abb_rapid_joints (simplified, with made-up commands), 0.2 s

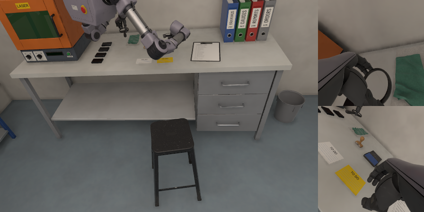R joints -12 44 102 -111 60 132, 377 -292 1011, 0 0 -100, 66 75 0, 38, tips 15 20 124, 23 73 126, 5 74 126, -11 40 66, -27 38 60. L joints 6 2 112 145 103 -120, 453 283 1020, 0 2 -100, -29 -96 -2, 76, tips 14 2 125, 24 -90 126, 5 -88 126, -12 -43 56, -28 -40 50. Torso joints 643. Base. Camera -797 -1162 1773, 55 50 -67, 61 -79 -9
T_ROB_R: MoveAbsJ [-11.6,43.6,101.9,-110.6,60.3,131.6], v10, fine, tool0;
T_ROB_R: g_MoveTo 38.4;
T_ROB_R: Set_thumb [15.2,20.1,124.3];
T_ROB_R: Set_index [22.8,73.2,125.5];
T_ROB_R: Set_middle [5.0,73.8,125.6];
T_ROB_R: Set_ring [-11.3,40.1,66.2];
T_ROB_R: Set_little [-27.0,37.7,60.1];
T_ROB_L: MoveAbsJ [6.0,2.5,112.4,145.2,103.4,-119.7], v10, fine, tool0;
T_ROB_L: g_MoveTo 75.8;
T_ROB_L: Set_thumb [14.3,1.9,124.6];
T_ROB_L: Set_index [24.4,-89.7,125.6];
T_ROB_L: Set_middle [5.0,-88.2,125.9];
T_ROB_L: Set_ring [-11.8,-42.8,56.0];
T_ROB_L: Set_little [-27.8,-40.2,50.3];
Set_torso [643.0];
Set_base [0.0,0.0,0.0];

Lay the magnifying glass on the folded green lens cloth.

T_ROB_R: g_MoveTo 38.0;
T_ROB_R: Set_index [22.7,73.8,125.2];
T_ROB_R: Set_middle [5.0,73.4,126.1];
T_ROB_R: Set_ring [-11.3,40.8,66.2];
T_ROB_R: Set_little [-27.0,38.4,59.6];
T_ROB_L: MoveAbsJ [13.6,3.5,101.5,146.4,101.4,-116.1], v300, fine, tool0;
T_ROB_L: g_MoveTo 61.1;
T_ROB_L: Set_thumb [16.9,-32.8,122.9];
T_ROB_L: Set_index [23.9,-71.8,125.4];
T_ROB_L: Set_middle [4.0,-70.3,122.9];
T_ROB_L: Set_ring [-11.7,-42.9,56.1];
T_ROB_L: Set_little [-27.6,-40.3,50.3];
